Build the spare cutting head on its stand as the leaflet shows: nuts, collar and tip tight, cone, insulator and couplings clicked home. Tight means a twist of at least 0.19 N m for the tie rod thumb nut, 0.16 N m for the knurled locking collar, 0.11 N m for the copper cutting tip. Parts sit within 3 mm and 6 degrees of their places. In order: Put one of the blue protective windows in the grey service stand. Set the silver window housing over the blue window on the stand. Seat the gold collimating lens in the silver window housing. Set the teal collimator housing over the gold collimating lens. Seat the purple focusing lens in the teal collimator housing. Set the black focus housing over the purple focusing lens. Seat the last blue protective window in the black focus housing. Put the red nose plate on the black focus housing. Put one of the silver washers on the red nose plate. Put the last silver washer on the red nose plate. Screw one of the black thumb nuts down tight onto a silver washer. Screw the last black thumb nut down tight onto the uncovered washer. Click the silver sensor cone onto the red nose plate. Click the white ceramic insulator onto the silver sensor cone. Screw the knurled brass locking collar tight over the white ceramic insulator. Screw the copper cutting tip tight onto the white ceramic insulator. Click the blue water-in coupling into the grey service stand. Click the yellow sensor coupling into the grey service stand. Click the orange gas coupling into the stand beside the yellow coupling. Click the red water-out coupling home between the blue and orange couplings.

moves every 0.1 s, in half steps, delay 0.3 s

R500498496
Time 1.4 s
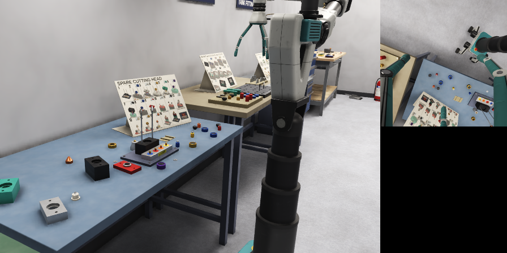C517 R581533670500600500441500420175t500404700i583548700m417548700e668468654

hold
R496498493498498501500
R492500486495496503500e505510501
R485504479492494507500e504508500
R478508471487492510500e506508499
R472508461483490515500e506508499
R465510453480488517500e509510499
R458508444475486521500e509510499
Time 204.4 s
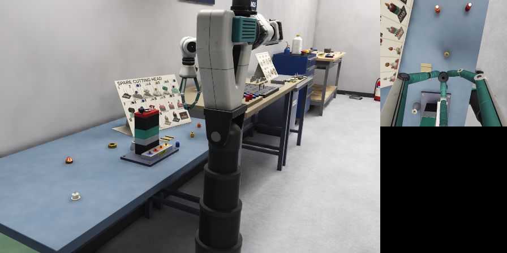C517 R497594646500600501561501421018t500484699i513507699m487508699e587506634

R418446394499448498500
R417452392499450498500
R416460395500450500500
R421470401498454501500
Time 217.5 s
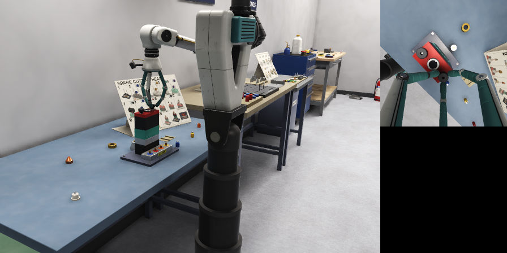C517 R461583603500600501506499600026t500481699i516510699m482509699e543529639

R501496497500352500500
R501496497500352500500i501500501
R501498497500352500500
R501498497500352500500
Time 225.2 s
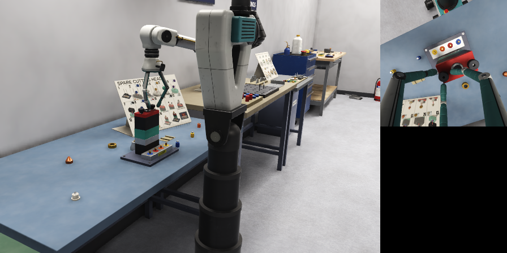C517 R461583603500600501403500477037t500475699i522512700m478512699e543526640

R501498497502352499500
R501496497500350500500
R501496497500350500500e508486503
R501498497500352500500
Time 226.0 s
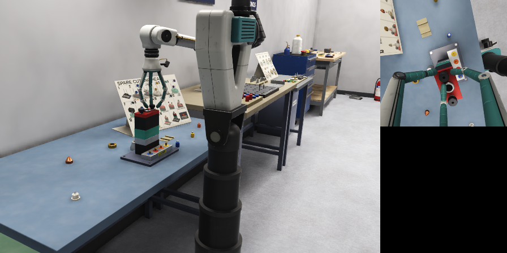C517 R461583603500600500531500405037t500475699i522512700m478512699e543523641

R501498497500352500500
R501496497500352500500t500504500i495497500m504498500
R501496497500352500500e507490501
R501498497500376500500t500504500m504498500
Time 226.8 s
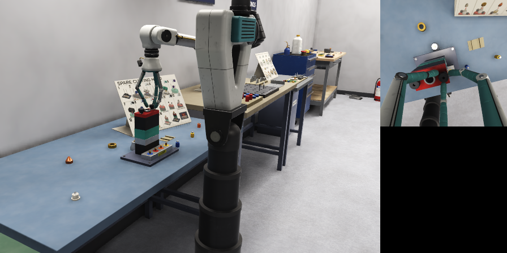C517 R461583603500600500594500533027t500480699i517510700m482510699e543522641

Rt500508497i487493495m512493496
Rt500518493i475485488m525486489
Rt500526488i465479481m535480482
R500496496501506502500t500525490m534482483
R501496497501542502500m533483484
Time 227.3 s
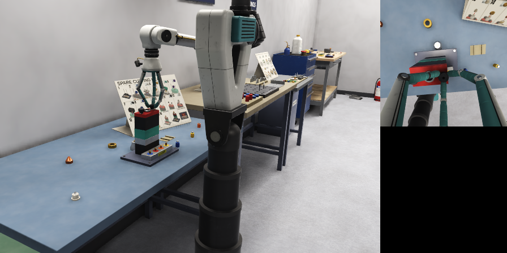C517 R461583603500600500591500542020t500484699i513508700m485508699e543521641

R501496497501584502500
R501496497500616500500
R501496497500632500500
R501496497500636500500e504500500
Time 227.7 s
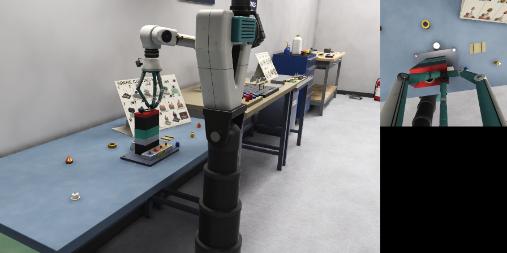C517 R461583603500600500595500532017t500485698i513508699m486507699e543522641

R501496497500638500500
R501496497500638500500
R501496497500638500500
R500496496500638500500
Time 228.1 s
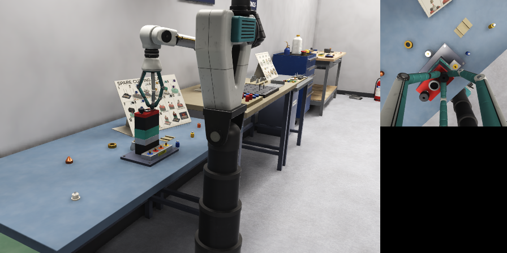C517 R461583603500600500592500462017t500485698i513508699m486507699e543523641

R500496496501638502500
R500496496501640502500m533484484
R500496496501640502500e506500499
R501496497500640500500
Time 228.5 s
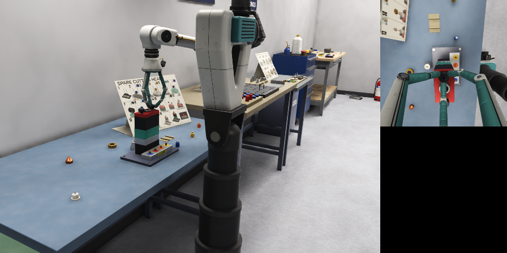C517 R461583603500600500540500408017t500485698i513508699m487507699e543523641

R500496496500638500500
R500496496500638500500
R500496496500638500500
R500496496500638500500
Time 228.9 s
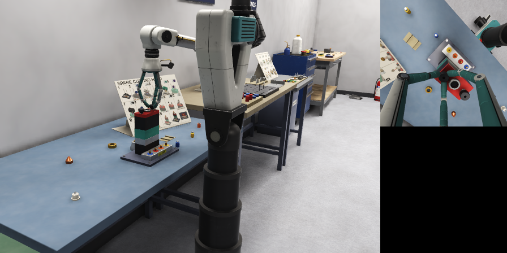C517 R461583603500600500464500407017t500485698i514507699m487508699e543524640

R500496496500638500500
R500496496501638502500
R498496496501638502500e507500501
R498496496501640502500
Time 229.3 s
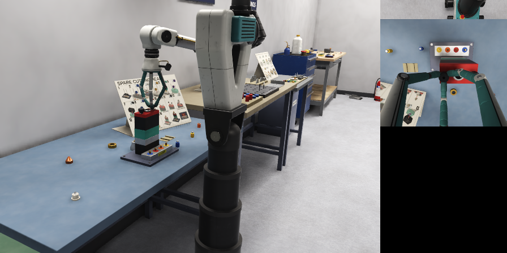C517 R461584603500600500409500458017t500485698i513507699m487508699e543526640

R498496496500640500500
R498496496500640500500
R499496498500638500500
R499496498500638500500
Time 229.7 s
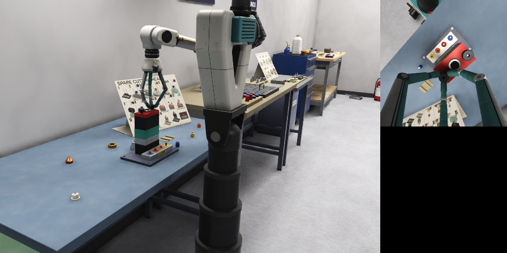C517 R461584603500600500406500533017t500485698i513507699m487508699e543527640

R499496498501638502500
R499496498501638502500
R499496498501638502500e508502499
R499496498500640500500t500523491i465481482
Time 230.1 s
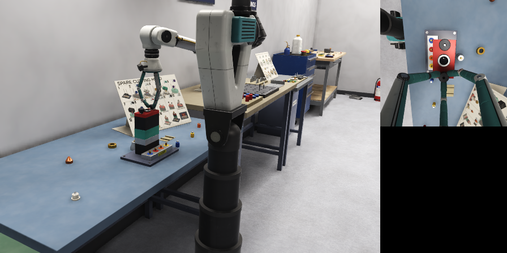C517 R461584603500600500455500589017t500485698i513507699m487508699e542528639

R499496498500632500500t500518494i473486488m525488489
R499496498500598500500t500506498i491495497m509496497
R499496498500548500500t500499500i501500500m499500500
R501496497500478500500t500499500i501500500m499500500
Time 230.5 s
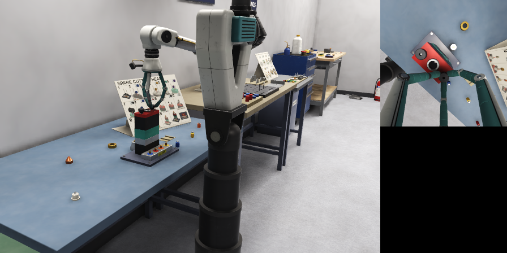C517 R461584603500600500530500595017t500485698i513507699m487508699e542529639

R501496497500418500500t500498500i502501500m499500500
R501498497500378500500t500498500i502501500m499501500
R501498497500360500500t500494500i506503500m496504500
R501498497500354500500t500494501i506503500m495504500e509484505
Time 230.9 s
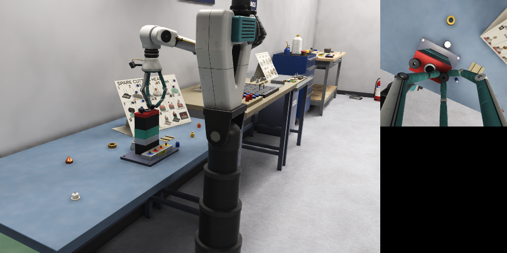C517 R461583603500600500549500587022t500483698i515509700m484509699e542530639

R501498497502352499500
R501498497502352499500t500498501m498501500
R500498496500352500500
R501498497500352500500t500499500
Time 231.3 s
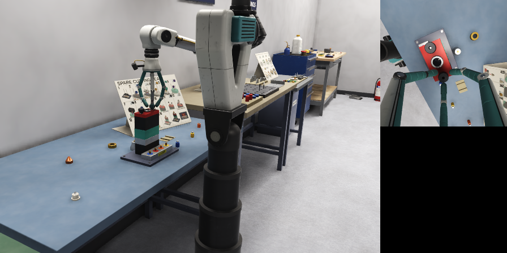C517 R461583603500600500475500597034t500477699i521512700m480512699e542529639

R501498497500352500500
R501498497500352500500
R500496496501352497500
R500496496502352499500
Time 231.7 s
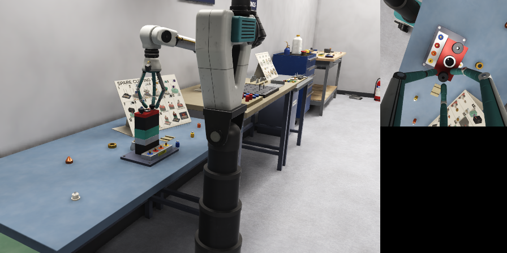C517 R461583603500600500412500548037t500476699i522512700m479513699e543527640

R500498496502352499500e506486504
R501498497500352500500
R501498497499352498500
R501498497499352498500
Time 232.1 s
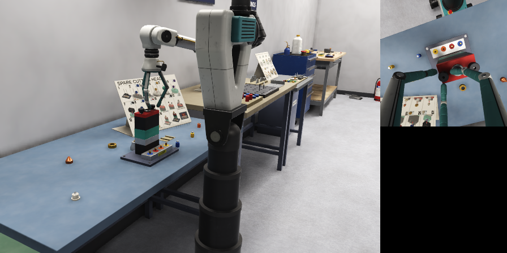C517 R461583603500600500405500468037t500475699i522512700m479513699e543526640

R501498497502352499500
R501496497502352499500
R501496497502352499500
R501496497500352500500
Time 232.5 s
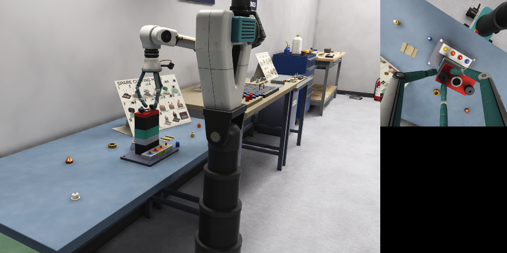C517 R461584603500600500459500409037t500475699i522512700m479513699e543524640

R501498497500352500500
R501498497500352500500e510488502
R501498497500352500500
R500498496500352500500
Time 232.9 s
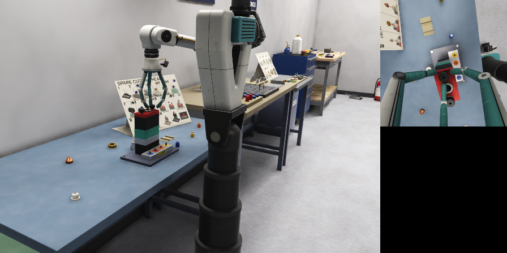C517 R461583603500600500540500408037t500475699i522512700m479513699e543524640

R500498496500352500500t500502500i497499500m502498500
R501498497500352500500t500504500i495498500m504497500
R501498497500358500500t500504500i495497500
R501498497500398500500t500504500i495497500m504498500
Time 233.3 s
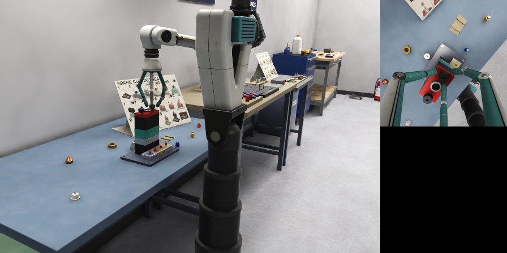C517 R461583603500600500594500467037t500475699i522512700m479513699e543522641

R501498497500442500500t500504500i495497500m504498500
Rt500504500i495497500m504498500
Rt500504500i499499499m504498500
Rt500504500i500500499m500501500
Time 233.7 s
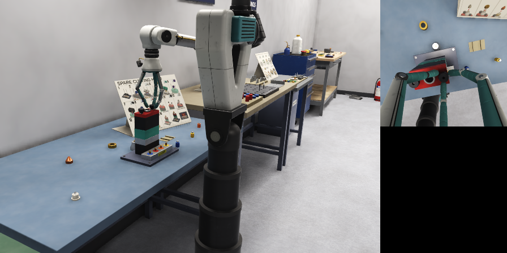C517 R461583603500600500593500536025t500480699i516509700m483509699e543522641

Rt500505498i491495496m508496497
Rt500514495i478487492m520489492
Rt500518493i473484489m525485489
R500496496502522499500
R500496496503560501500t500518493m524485489
R500496496501596502500t500519493m525485489e507494501
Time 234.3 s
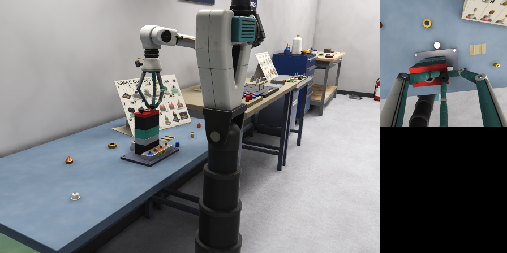C517 R461584603500600500591500541019t500484699i513508699m486509699e543522641

R500496496501618502500i474484488
R501496497500628500500t500519493i473483487m525483488
R498496496500632500500t500520493i472483487m526483488
R499496498500632500500t500521492i471483486m526482487
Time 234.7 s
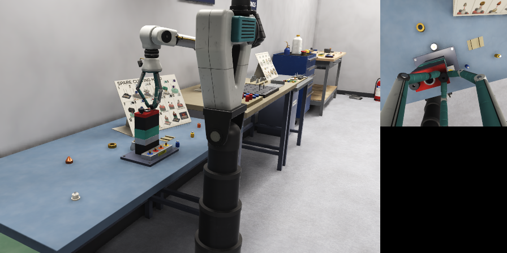C517 R461584603500600501599500517018t500485698i513508699m487509699e543522641

R499496498501632502500i471482486m527482487
R499496498501632502500t500524490i468480483m530480484
R498496496501632502500i466479482m532479483
R499496498501632502500t500525490
